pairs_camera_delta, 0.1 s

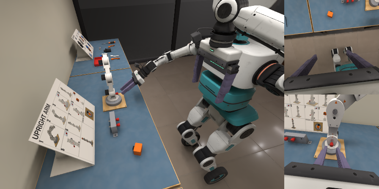R -137 -27 968, -76 62 18, -25 -55 80, 38. L 244 -23 524, 3 79 62, -29 -58 76, 128. Base. Camera 654, -3 -79 -62

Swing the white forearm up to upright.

R: position x=+0 y=-26 z=-14 rotation rx=-7.3 ry=+1.2 rz=-1.0 grip=+4 | L: position x=+0 y=+0 z=+0 rotation rx=+0.0 ry=+0.0 rz=+0.0 | base forward=+0 left=+0 turn_left=+0.0
